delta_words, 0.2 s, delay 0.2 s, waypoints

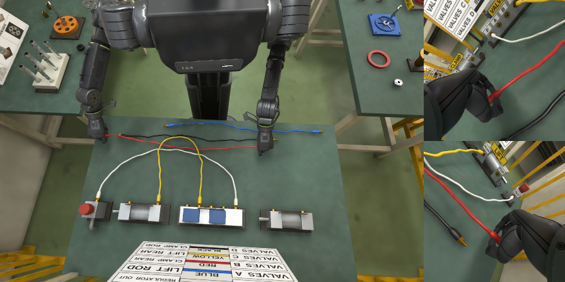R -473 893 347, -11 99 -1, 10 0 -100, 4, tips 15 28 90, 15 50 91, 5 38 53, -8 36 47, -18 35 43. L 200 902 293, 11 99 -1, 4 0 100, 3, tips 15 -27 90, 15 -49 91, 5 -38 53, -8 -36 47, -18 -34 43. Base. Camera 950, -1 94 34, 100 1 0

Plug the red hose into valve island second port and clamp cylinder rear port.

R right 51 up 54 away 39 tipnear 1 ccw 21 close 4t501507497i501493497m500500501r500499501l500500500 L right 32 up 44 away 3 tipnear 1 cw 13 tipright 1 close 3t501492497i502508496m500500500r500500500l500500500 B500500500
